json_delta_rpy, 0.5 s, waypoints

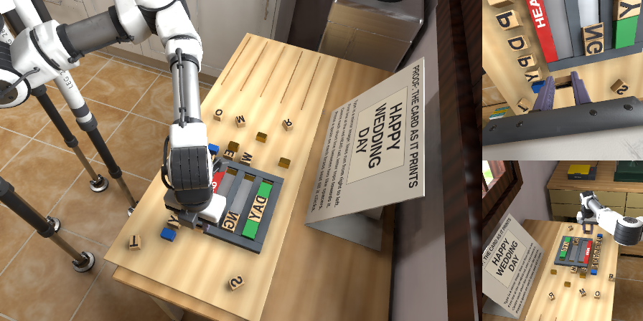R 701 62 76, 0 1 -100, 96 28 0, 29. Base. Camera 897 -122 710, -28 49 -82, 81 58 7

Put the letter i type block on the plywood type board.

{"arm": {"position": {"x": -7.3, "y": -23.4, "z": -9.7}, "rotation": {"roll": -0.1, "pitch": 0.1, "yaw": 0.0}, "grip": 0.17}, "base": {"forward": -0.2, "left": -0.1, "turn_left": 0.0}}
